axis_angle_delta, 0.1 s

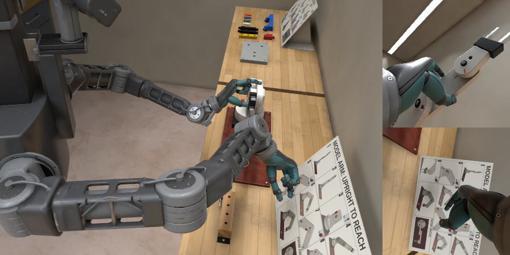R 690 -136 180, 6 -70 -71, 89 37 -28, 15, tips 15 26 124, 15 68 125, 6 43 74, -10 40 66. L 703 227 290, 96 -26 -4, -11 -26 -96, 36, tips 19 -13 125, 13 -84 125, 7 -44 65, -10 -41 57. Base. Camera 281 -771 978, 15 77 -63, 99 -17 3

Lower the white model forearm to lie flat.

right position: 0.0 0.0 0.0; gripper: 1.5; thumb: 0.0 0.0 0.0; index: 0.0 0.0 0.0; middle: 0.0 0.0 0.0; ring: 0.0 0.0 0.0
left position: -0.2 -0.4 -1.2; rotation: 0.93 -0.37 0.00 9.9; gripper: 2.1; thumb: -0.4 -3.1 -0.7; index: 0.5 3.3 -0.7; middle: 0.0 -0.1 -0.1; ring: 0.0 0.0 0.0
base: 0.0 0.0 0.0
